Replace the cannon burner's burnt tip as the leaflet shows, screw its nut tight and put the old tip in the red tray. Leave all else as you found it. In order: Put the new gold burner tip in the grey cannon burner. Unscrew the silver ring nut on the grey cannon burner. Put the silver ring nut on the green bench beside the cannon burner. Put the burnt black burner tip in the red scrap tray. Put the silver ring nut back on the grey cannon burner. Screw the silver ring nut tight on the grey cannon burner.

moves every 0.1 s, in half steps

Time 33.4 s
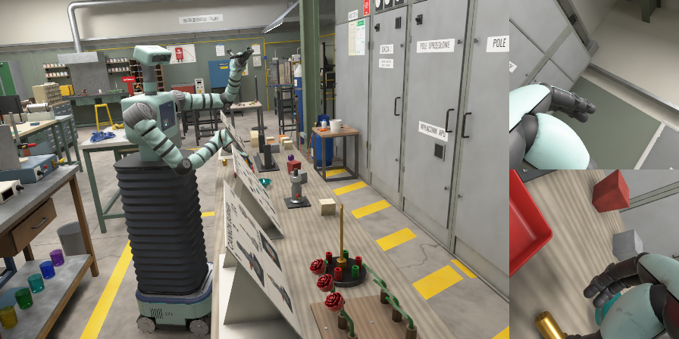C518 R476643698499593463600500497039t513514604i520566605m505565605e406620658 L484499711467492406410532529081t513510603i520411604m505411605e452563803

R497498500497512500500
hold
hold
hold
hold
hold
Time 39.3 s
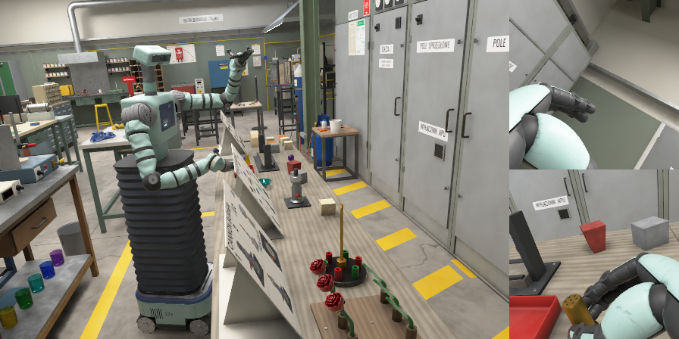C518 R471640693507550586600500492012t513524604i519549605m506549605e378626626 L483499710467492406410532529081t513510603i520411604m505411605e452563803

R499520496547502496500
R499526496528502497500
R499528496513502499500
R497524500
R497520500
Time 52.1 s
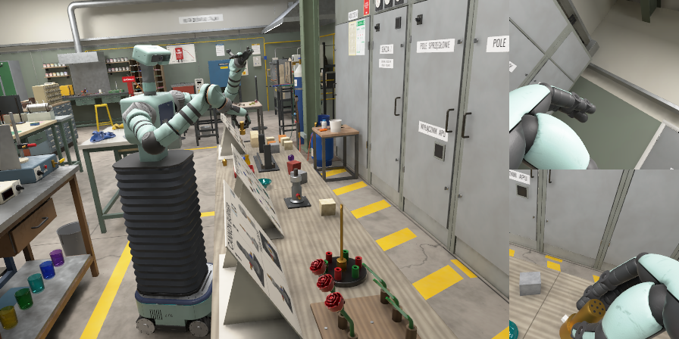C518 R483571623504587550600500492010t512527604i520549605m505550605e398575588 L483499708467492406410532528081t513510603i520411604m505411605e451563801

B501481502
B501477502
B502473503
B502469503
B502466503
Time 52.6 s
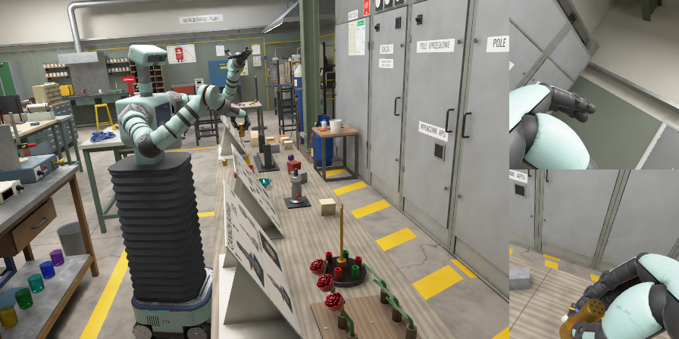C518 R482571611503587550600500493010t512527604i520549605m505550605e398575575 L482499696468492406409532528081t513510603i520411604m505411605e449563788

B502463504
B502459505
B502456505
B503453505
B503450505
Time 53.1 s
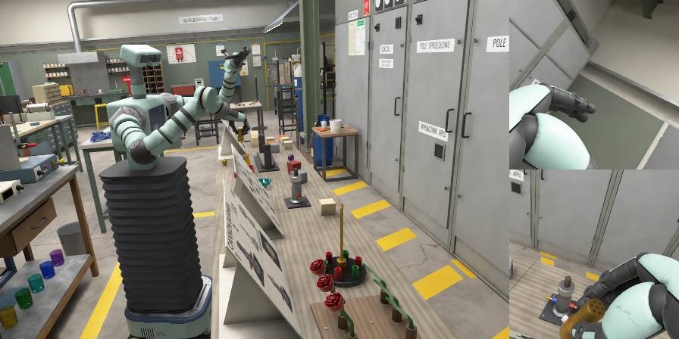C518 R482571589503587550600500495010t512527604i520549605m505550605e398575552 L480499675470492405409532526081t513510603i520411604m505411605e446563766

B503447505
B503444506
B503441506
B504439506
B504438507
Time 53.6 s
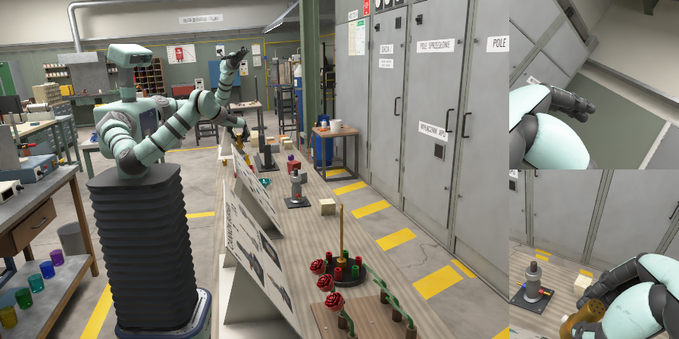C518 R482571560501586550600500497010t512527604i520549605m505550605e399575521 L479499645472492404408532524081t513510603i520411604m505411605e442563736

B504435507
B504433507
B504432507
B504430508
B504429508
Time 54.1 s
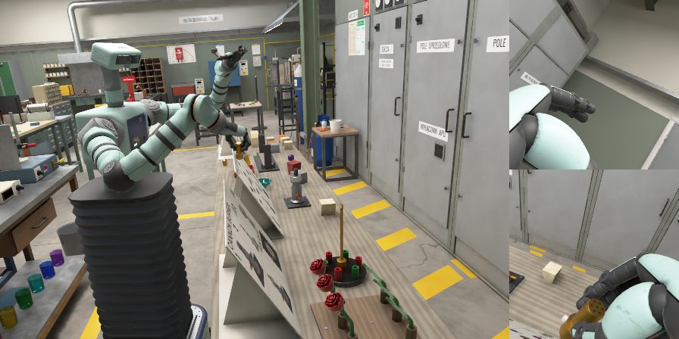C518 R484571526500586550600500500010t512527604i520549605m505550605e402575485 L478499611475492404408532521081t513510603i520411604m505411605e439563701

B504428507
B504427507
B505427508
B505426508
B504426508
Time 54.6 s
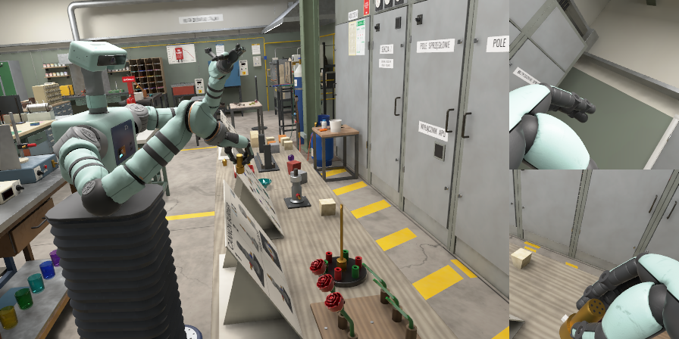C518 R486571489498586550600500503010t512527604i520549605m505550605e405575445 L477499574478492403407532519081t513510603i520411604m505411605e436563663

B504426508
B504426508
B504427508
B505427508
B505428508
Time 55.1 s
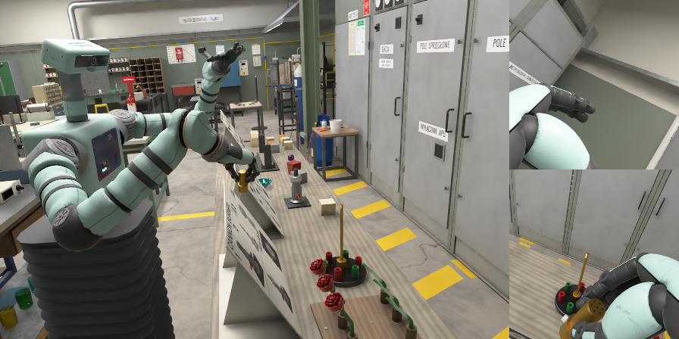C518 R489571455497586550600500506010t512527604i520549605m505550605e410575406 L478499540480492402407532516081t513510603i520411604m505411605e434563624

B504429507
B504430507
B504432507
B504433507
B504435507
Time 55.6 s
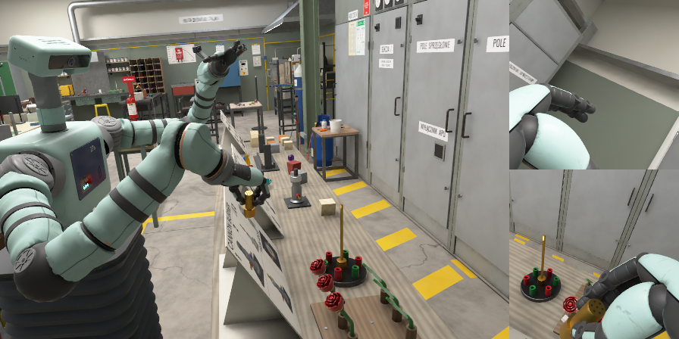C518 R494571416495586550600500509010t512527604i520549605m505550605e416575368 L480499500484492402406532513081t513510603i520411604m505411605e433563587

B504438507
B503439507
B503441506
B503444506
B503447506
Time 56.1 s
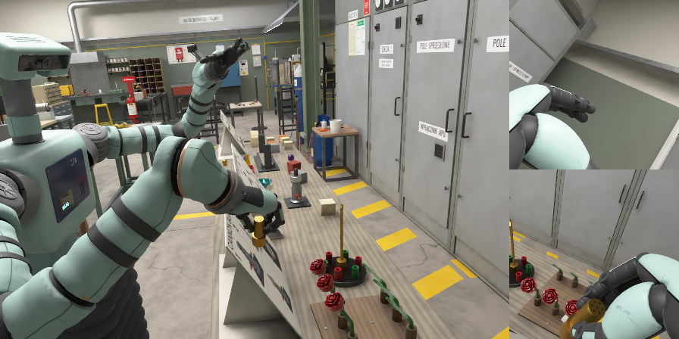C518 R499571386494586550599500512010t512527604i520549605m505550605e422575336 L483499470486492401406532511081t513510603i520411604m505411605e434563556

B503450505
B503453505
B503456505
B502459504
B502463504
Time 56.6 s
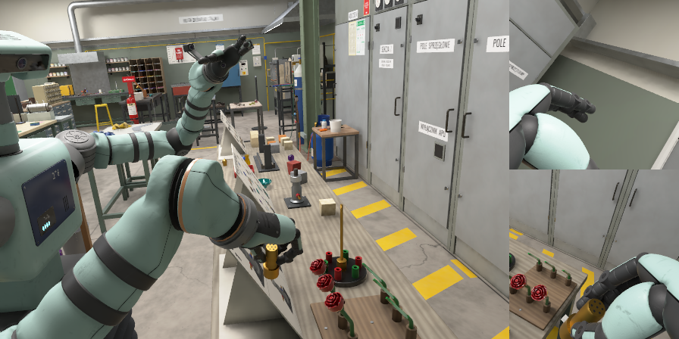C518 R503571363493586550599500513010t512527604i520549605m505550605e427575312 L485499447488492401406532509081t513510603i520411604m505411605e435563531

B502466504
B502469503
Rt502514496i498493498 B502473503
B501477503
B501481502
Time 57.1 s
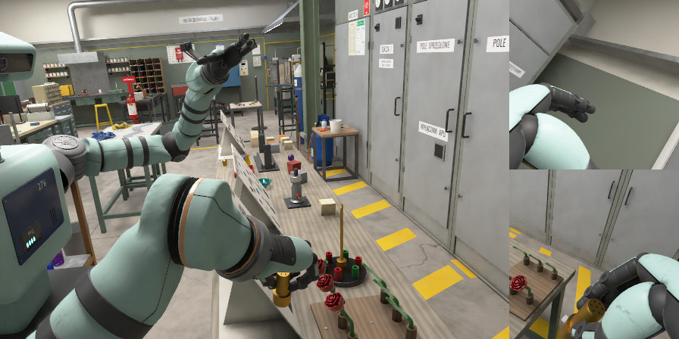C518 R506571349492586550599500515010t512527604i519549606m504550605e431575297 L487499432489492401406532508081t513510603i520411604m505411605e435563516

B501484501
B501488501
R497496503 B500492501
hold
hold
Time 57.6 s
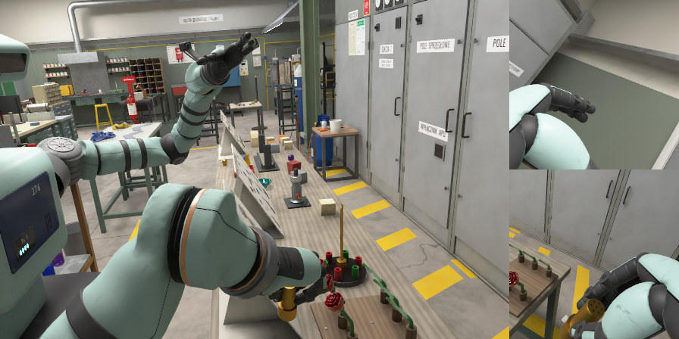C518 R507571343492586550599500515010t512527604i519549606m504550605e432575291 L488499426490492401406532507081t513510603i520411604m505411605e436563510

hold
hold
hold
hold
hold
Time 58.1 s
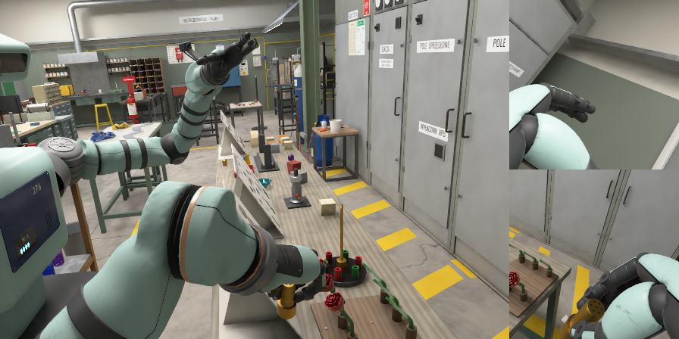C518 R507571344492586550599500515010t513527604i519549606m504550605e432575291 L488499427490492401406532507081t513510603i520411604m505411605e436563510

B500497502
B500493506
B500488511
B500483515
B500479519
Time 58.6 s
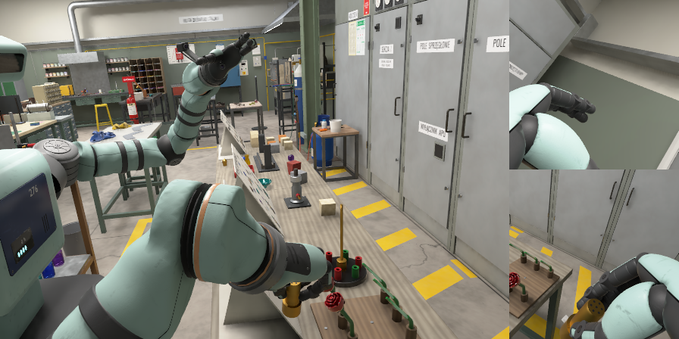C518 R509571344491587549598500518010t513527604i519549606m504550605e436575288 L487499427493491401405532504081t513510603i520411604m505411605e433563507

B501474523
B501469527
B501465531
B501462535
B502458538
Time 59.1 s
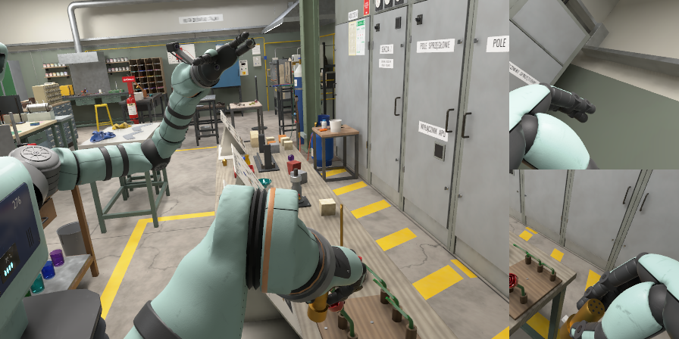C518 R517571342485586548596500529010t513527604i519549606m504550605e451575279 L487499421504492400406532494081t513510603i520411604m505411605e424563496

B502454541
Rt500514495 B502449545
B502446548
B502444551
B503441553
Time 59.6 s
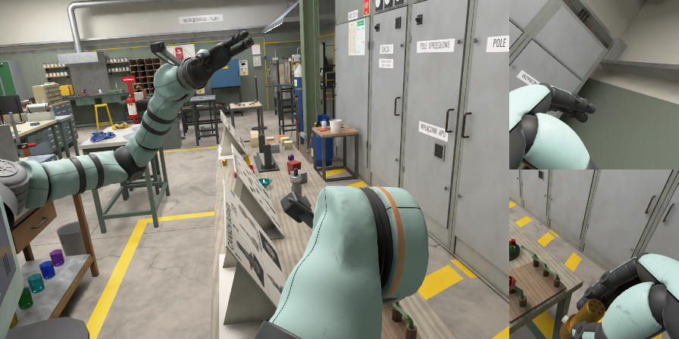C518 R531571341477586545589500545010t512527604i519549606m504550605e477575267 L487499413521492403408532477081t513510603i520411604m505411605e412563476

B503437555
B503435558
B504434560
B504432561
B504430562
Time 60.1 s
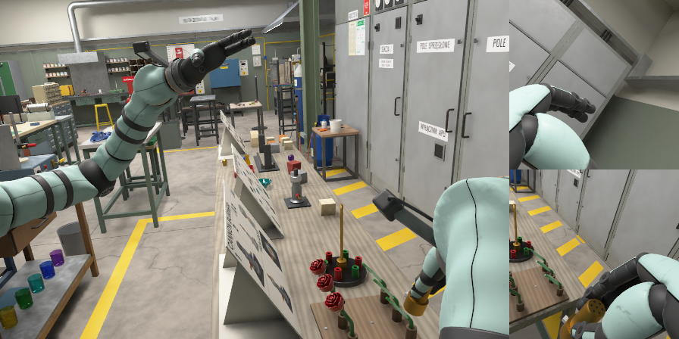C518 R549571343468586538577500564010t512526604i519549606m504550605e512575259 L489499404543492410416532457081t513510603i520411604m505411605e402563448

B504428564
B504428565
B504427565
B505427565
B505427565
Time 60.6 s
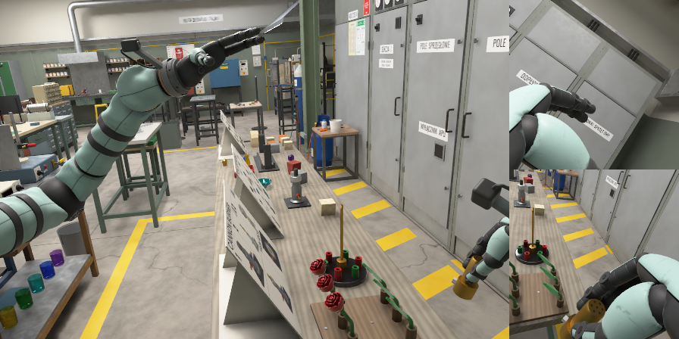C518 R567571349459586529558500581010t512526604i519549606m504550605e553575260 L494499394564492423429532437081t513510603i520411604m505411605e399563415

B504427565
B504427565
B504429564
B504430563
B504431561
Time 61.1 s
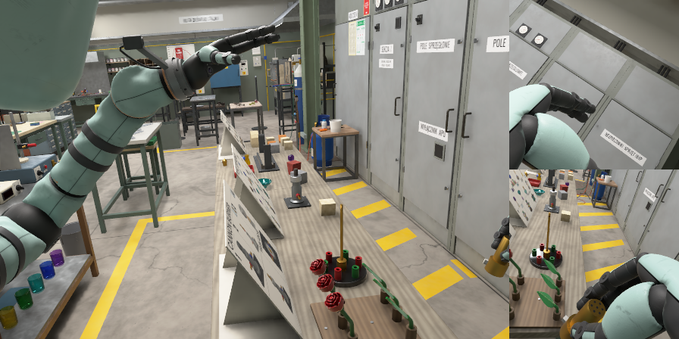C518 R583571361453586518536500593010t512526604i519549606m504550605e592575270 L502499386581492442447532422081t513510603i520411604m505411605e404563383

B504433560
B504436558
B503438556
B503441553
B503443550
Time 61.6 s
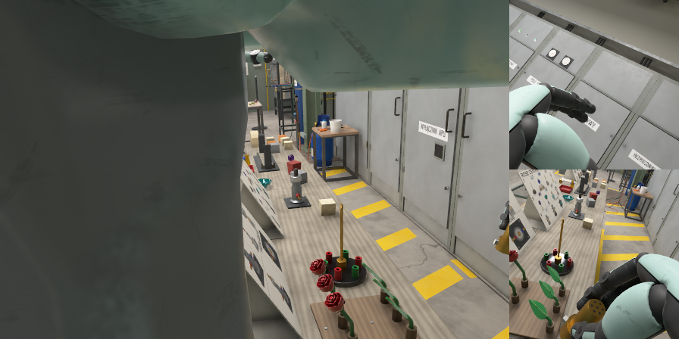C518 R595571374450586507515500599010t512526604i519549606m504550605e623575288 L510499381592492461465532412081t513510603i520411604m505411605e415563356

B502446548
B502450545
B502453542
B502457538
B501461535
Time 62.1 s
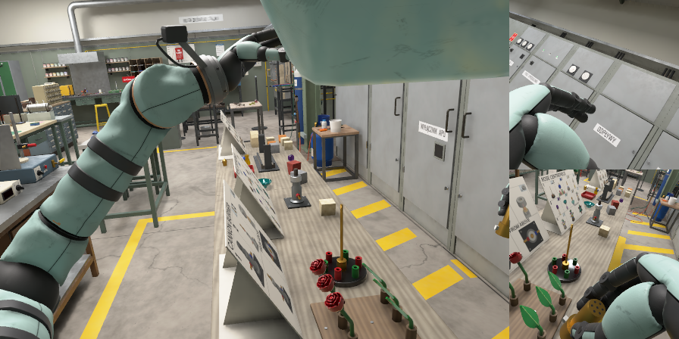C518 R602571386450586499498500600010t512526604i519549606m504550605e644575305 L517499378597492477481532407081t513510603i520411604m505411605e427563337

B501465531
B501470527
B501474523
B500478519
B500483515
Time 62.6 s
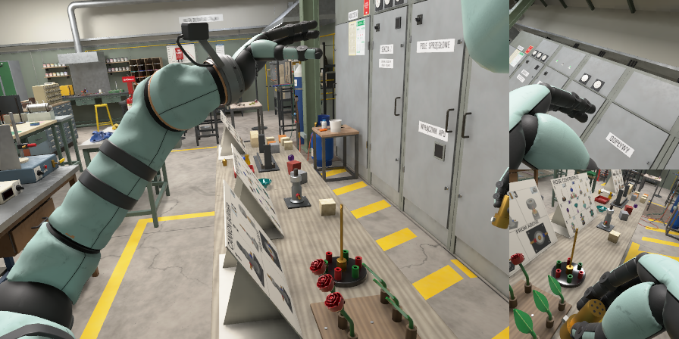C518 R605571394450586494488500599010t512526604i519549606m504550605e655575317 L521499377599492487490532406081t513510603i520411604m505411605e436563327

B500488511
B500493507
B500497503
B500497503
B500494506
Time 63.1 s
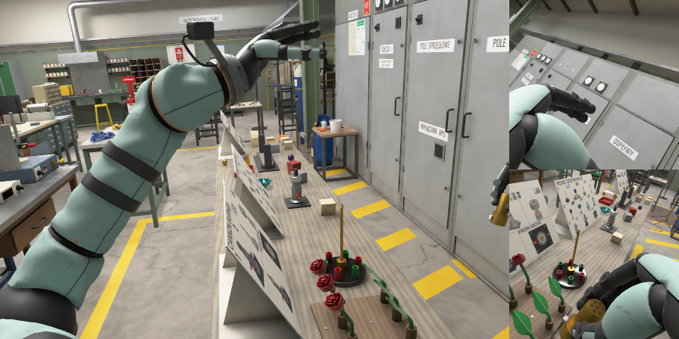C518 R605571395450586492485500599010t512526604i519549606m504550605e658575321 L521499377599492490493532406081t513510603i520411604m505411605e438563325

B500489510
B500484514
B500479519
Rt501514496i499493497 B501474523
B501470527
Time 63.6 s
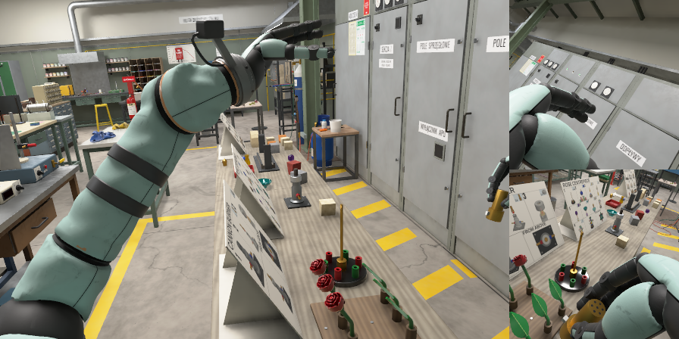C518 R606571400451587489479500598010t512526604i519548605m504550605e664575329 L524499376600492496499532405081t513510603i520411604m505411605e444563319

B501466531
B501462535
B501458538
B502454541
B502450545
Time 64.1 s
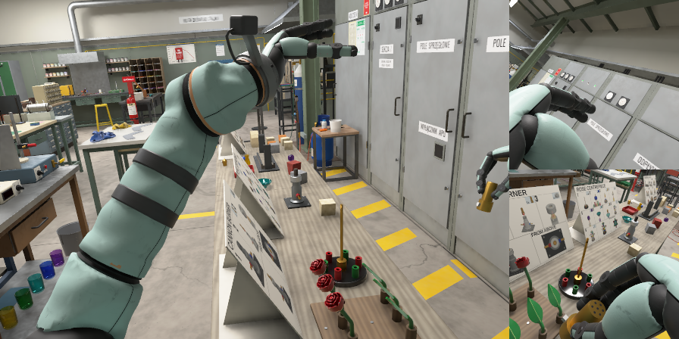C518 R607571410453587483466500594010t512526604i519548605m504550605e674575348 L529499375599492510512532406081t513510603i520411604m505411605e459563308

B502446548
B503443551
B503441554
B503438556
B504435558
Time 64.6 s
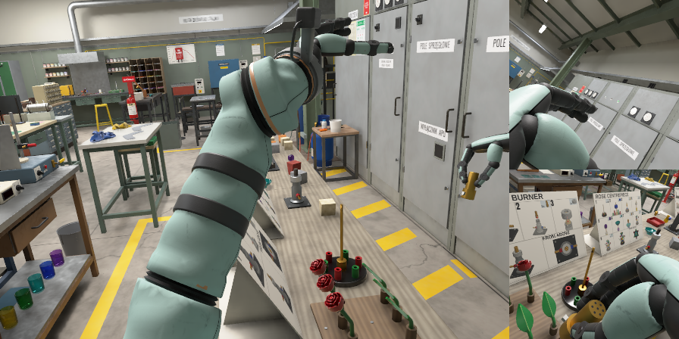C518 R607571426457586474447500585010t512526604i519548605m504550605e685575378 L538499376595492529530532410081t513510603i520411604m505411605e482563296

B504434560
B504432562
B504430564
B504429564
B504428565
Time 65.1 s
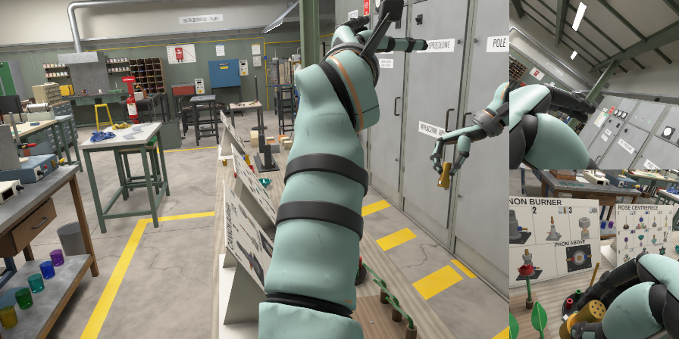C518 R603571445465586464429500570010t512526604i519548605m504550605e690575417 L548499380585492551551532420081t513510603i520411604m505411605e513563288

B504427566
B504427566
B505427566
B505427566
B504427566
